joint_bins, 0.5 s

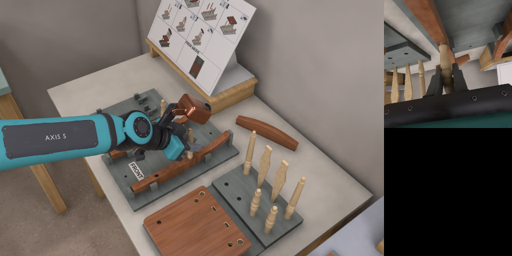R joints 22 18 102 -45 14 52, 880 -365 802, 63 -43 -65, 57 82 0, 19. Base. Camera 337 -621 1514, 61 30 -73, 44 -90 0

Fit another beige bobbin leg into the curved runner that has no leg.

128 129 129 120 126 136 1 128 128 128
